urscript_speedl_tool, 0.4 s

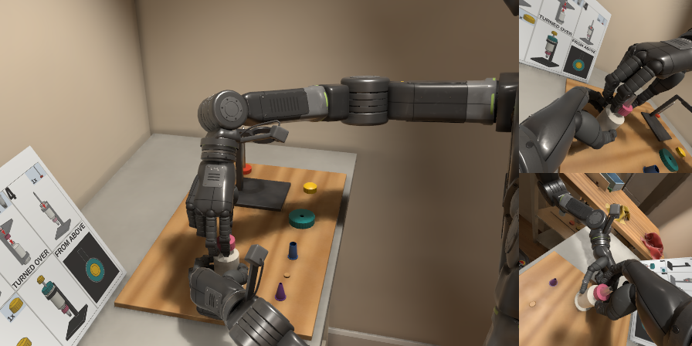R -67 573 771, 1 100 0, -15 0 -99, 34, tips 15 22 124, 24 71 125, 6 72 125, -10 40 66, -22 39 59. L -66 625 766, 19 34 92, 98 0 -20, 38, tips 15 -20 124, 24 -73 125, 6 -73 125, -10 -43 56, -22 -42 51. Base. Camera 700, 0 49 87, 100 1 0

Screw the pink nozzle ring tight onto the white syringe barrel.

speedl(in_tool([0.000, 0.000, 0.000, 0.00, 0.00, 0.00]), a=5) # right
rq_move(180) # right
set_thumb([0.000, -0.004, 0.000]) # right
set_index([0.000, -0.006, 0.000]) # right
set_middle([0.002, -0.013, 0.001]) # right
set_ring([0.000, 0.000, 0.000]) # right
set_little([0.000, 0.000, 0.000]) # right
speedl(in_tool([0.000, 0.000, 0.000, 0.00, 0.00, 0.00]), a=5) # left
rq_move(192) # left
set_thumb([0.000, 0.000, 0.000]) # left
set_index([0.000, 0.000, 0.000]) # left
set_middle([0.000, 0.000, 0.000]) # left
set_ring([0.000, 0.000, 0.000]) # left
set_little([0.000, 0.000, 0.000]) # left
set_base([0.000, 0.000, 0.000])
